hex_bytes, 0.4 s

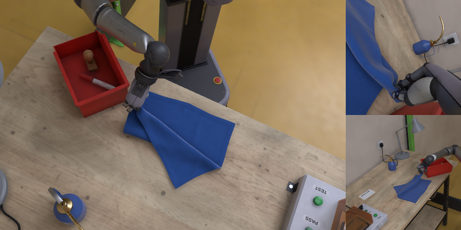R -55 983 435, -18 98 8, -41 0 -91, 0, tips 12 30 105, 18 42 105, 3 42 106, -11 38 102. Camera 1054, 6 92 38, 100 -6 0

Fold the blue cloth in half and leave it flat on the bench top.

84B6F0977800800800FFF800800800800800800800800800800800800
